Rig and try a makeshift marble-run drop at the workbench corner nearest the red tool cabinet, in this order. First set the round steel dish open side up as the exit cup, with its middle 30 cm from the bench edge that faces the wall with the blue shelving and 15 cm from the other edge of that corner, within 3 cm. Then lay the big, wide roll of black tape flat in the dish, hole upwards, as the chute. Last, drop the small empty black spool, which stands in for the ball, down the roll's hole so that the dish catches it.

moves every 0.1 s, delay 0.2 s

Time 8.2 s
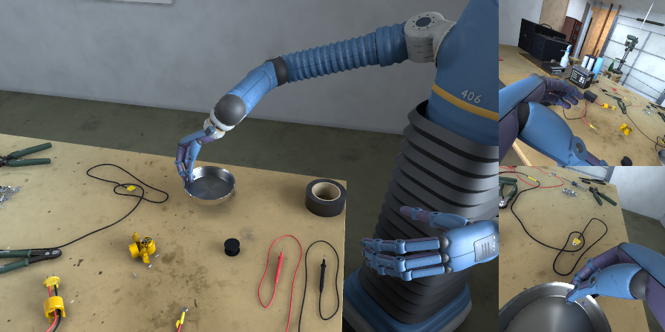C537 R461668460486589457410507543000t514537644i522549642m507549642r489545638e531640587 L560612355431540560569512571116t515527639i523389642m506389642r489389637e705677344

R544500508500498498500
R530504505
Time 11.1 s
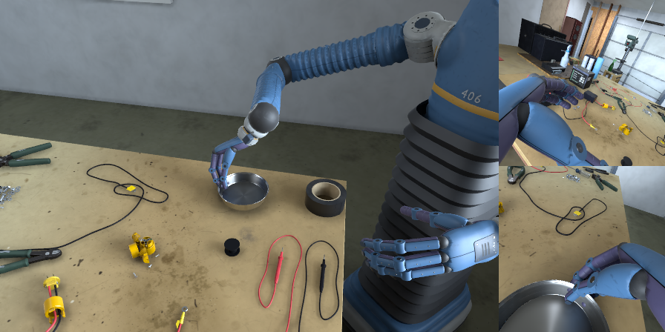C537 R483677463489590457409508540000t516536644i522550643m507549642r490544637e536644597 L560612355431540560569512571116t515527639i523389642m506389642r489389637e704677344

Ri500500499r500501500
Rt500497501i499504500m500504500r500505500
Rt499491500i500508499m500507500r500510499
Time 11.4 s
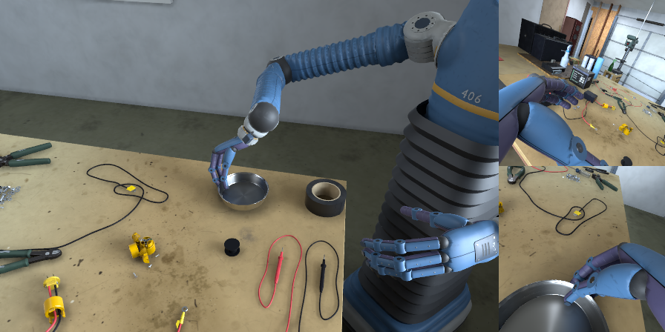C537 R483677463489589457409508540002t516534644i522552643m507551642r490545638e536644597 L560612355431540560569512571116t515527639i523389642m506389642r489389637e704677344

Rt499488500i500508499m499507500r500510499
Rt499493500i501503500r500509500
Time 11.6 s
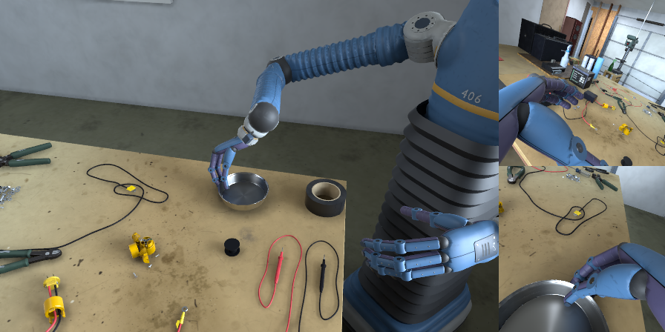C537 R483677463489589457409508540007t516532645i522554643m507553642r490549637e536644597 L560612355431540560569512571116t515527639i523389642m506389642r489389637e704677344

Rt500498500
hold
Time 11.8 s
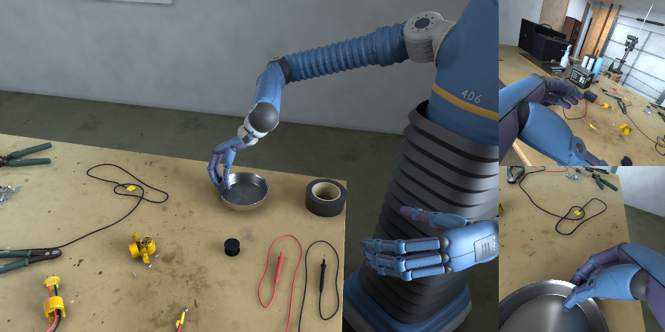C537 R483677463489589457409509540020t515524644i522560642m506558642r490556637e536644597 L560612355431540560569512571116t515527639i523389642m506389642r489389637e704677344

hold
hold
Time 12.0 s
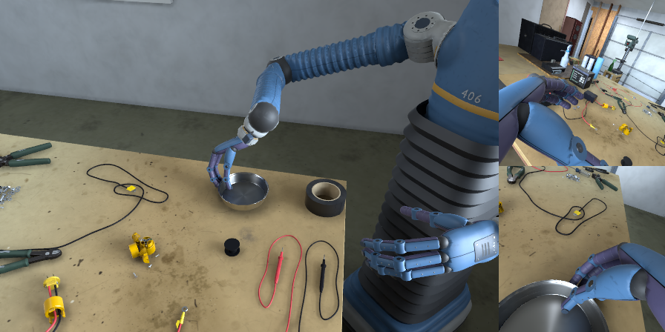C537 R483677463489589457409509540020t515524644i523559642m506559642r490559637e536644597 L560612355431540560569512571116t515527639i523389642m506389642r489389637e704677344

R501490500t500497500i500503500m500503500r500504500
R501480500t500493500i500507500m500507500r500507500
R503467500t500490500i500510500m500510501r500509500
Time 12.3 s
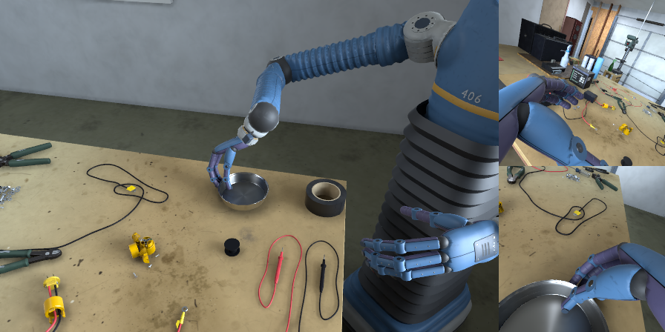C537 R483677463489590457409509540021t515524644i523559642m506559642r490560637e536644597 L560612355431540560569512571116t515527639i523389642m506389642r489389637e704677344

R507459500500499501500t500489500i500510500m500510501r500510500
R522464496502495503500t500489499i500510500m500510500r500510500e496493496
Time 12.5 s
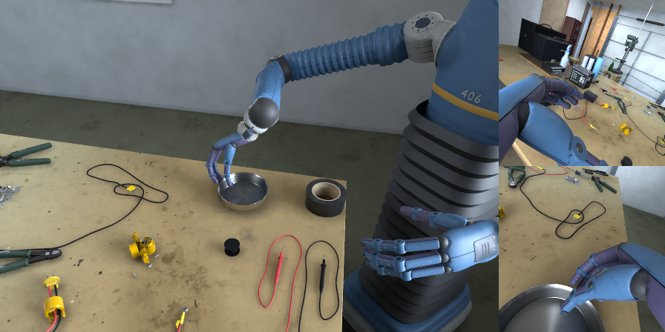C537 R483672463489589457409509540031t515519644i523564642m506564642r490565637e535643597 L560612355431540560569512571116t515527639i523389642m506389642r489389637e704677344

R538478493503491505500t500489499i500510500m500510500r500511500
R549490490504488507500
